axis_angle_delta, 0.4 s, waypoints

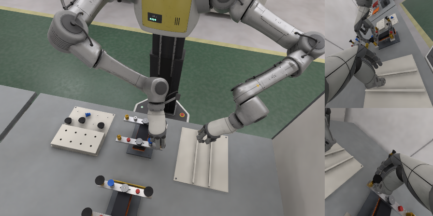R 603 94 136, 7 5 -100, 98 20 8, 25, tips 15 31 133, 25 72 135, 6 72 135, -11 46 60. L 540 295 134, 0 0 -100, -37 93 0, 40, tips 14 -23 134, 26 -79 135, 7 -79 135, -11 -43 71. Base. Camera 968 138 860, -59 -8 -80, -20 98 5

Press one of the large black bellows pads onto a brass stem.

right position: 0.1 0.0 -0.6; rotation: 0.28 -0.96 0.00 0.4; gripper: 0.9; thumb: -0.2 2.5 -0.9; index: -0.2 -1.4 -0.4; middle: -0.1 -1.3 -0.5; ring: 0.0 0.0 0.0
left position: 0.0 0.0 0.0; thumb: 0.0 0.0 0.0; index: 0.0 0.0 0.0; middle: 0.0 0.0 0.0; ring: 0.0 0.0 0.0
base: 0.0 0.0 0.0
